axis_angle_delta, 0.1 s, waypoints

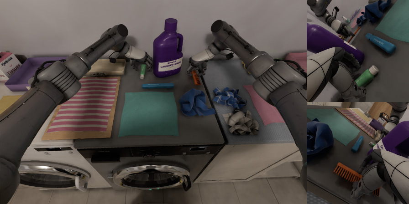R 771 -226 34, 0 0 -100, -3 100 0, 13, tips 16 30 122, 18 70 123, 7 49 68, -11 46 60. L 828 62 37, 27 -12 -96, 6 99 -11, 53, tips 13 -16 134, 25 -85 136, 6 -85 135, -11 -86 131. Base. Head 0 49. Camera 136 0 550, 65 0 -76, 0 -100 0

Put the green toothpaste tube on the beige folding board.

right position: 0.0 0.0 0.0; rotation: -0.09 -0.18 -0.98 0.4; gripper: 0.0; thumb: 0.0 0.6 -0.2; index: 0.0 -0.3 -0.2; middle: 0.0 0.0 0.1; ring: 0.0 0.0 0.0
left position: 0.0 -0.1 -0.7; rotation: 0.96 -0.12 0.25 0.1; gripper: 5.4; thumb: -0.1 0.0 0.0; middle: 0.0 -0.2 0.0; ring: 0.0 0.0 0.0
base: 0.0 0.0 0.0
head: 0.3 0.4
